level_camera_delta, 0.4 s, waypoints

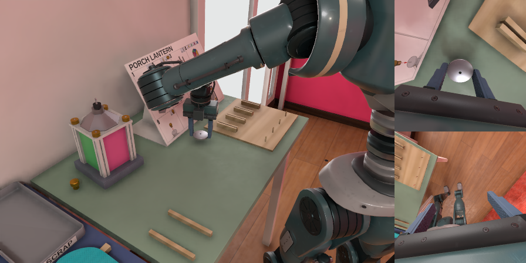R 580 198 910, 0 100 0, 99 0 15, 110. L 11 589 875, 0 100 0, 98 0 -21, 53. Base. Camera 614, 0 55 83, 100 0 0

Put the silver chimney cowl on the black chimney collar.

R500500500 L448359453500490500492 B500500500
